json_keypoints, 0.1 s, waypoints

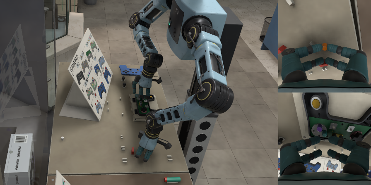R 221 -33 43, 24 5 -97, -18 98 0, 16, tips 19 -16 110, 19 16 109, -19 14 108, -19 -14 108. L 236 335 8, 9 -6 -99, 50 86 0, 8, tips 19 12 108, 19 -12 109, -19 -8 107, -19 9 107. Base. Camera 520 1326 1069, -18 -79 -58, -98 13 12
{"right": {"points": [192.2, -38.7, 159.1, 224.3, -50.5, 42.7, 217.8, -15.1, 42.9], "thumb": [18.6, -16.2, 109.6], "index": [18.6, 16.0, 109.3], "middle": [-18.6, 14.2, 107.9], "ring": [-18.6, -14.0, 107.7]}, "left": {"points": [225.5, 341.2, 127.5, 243.2, 346.4, 8.1, 229.4, 322.6, 8.2], "thumb": [18.6, 11.9, 108.1], "index": [18.6, -11.9, 108.5], "middle": [-18.6, -8.5, 106.8], "ring": [-18.6, 9.1, 106.6]}, "base": [0.0, 0.0, 0.000]}

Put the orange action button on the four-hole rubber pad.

{"right": {"points": [192.1, -44.3, 167.6, 224.3, -56.4, 51.3, 217.8, -21.5, 51.3], "thumb": [18.6, -16.1, 109.1], "index": [18.6, 16.2, 109.3], "middle": [-18.6, 15.8, 109.2], "ring": [-18.6, -15.3, 108.5]}, "left": {"points": [225.6, 335.7, 144.2, 241.7, 337.1, 24.9, 231.4, 320.0, 25.0], "thumb": [18.6, 9.4, 106.8], "index": [18.6, -8.2, 106.4], "middle": [-18.6, -8.2, 106.6], "ring": [-18.6, 8.8, 106.4]}, "base": [0.4, 0.6, 0.000]}
